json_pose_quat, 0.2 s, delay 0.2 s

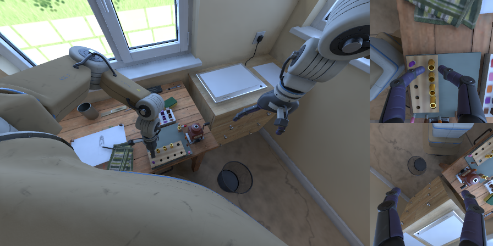R 390 -124 298, 0 0 -100, 0 100 0, 126, tips 0 -74 146, 0 74 147. L 221 267 66, -13 14 -98, 73 69 0, 27, tips 0 22 146, 0 -22 147. Base. Camera 83 27 669, 50 20 -84, 37 -93 0
{"right": {"position": [0.390, -0.124, 0.298], "rotation": [0.001, 0.000, -1.000, 0.001], "gripper": 0.126, "thumb": [0.000, -0.074, 0.146], "index": [0.000, 0.074, 0.147]}, "left": {"position": [0.221, 0.267, 0.066], "rotation": [0.087, -0.393, -0.915, -0.037], "gripper": 0.027, "thumb": [0.000, 0.022, 0.146], "index": [0.000, -0.022, 0.147]}, "base": [0.000, 0.000, 0.000]}

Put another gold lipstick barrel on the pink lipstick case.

{"left": {"position": [0.221, 0.267, 0.060], "rotation": [0.086, -0.393, -0.915, -0.037], "index": [0.000, -0.021, 0.147]}}
